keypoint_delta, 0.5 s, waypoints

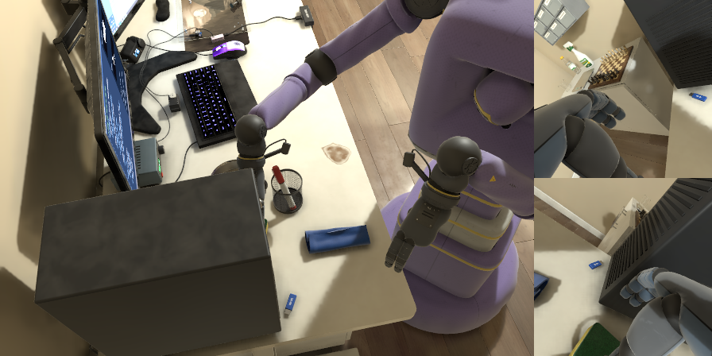R -84 972 589, 1 100 -2, -11 -2 -99, 83, tips 17 -11 104, 26 92 107, 7 92 107. L 211 829 412, 0 100 0, 57 0 82, 83, tips 17 11 104, 26 -92 107, 7 -92 107. Camera 1095, -6 82 57, 100 7 0

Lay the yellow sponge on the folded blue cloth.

R460545492503498498493501508t500500500i500500500m500500500 L500500500500500500500500500
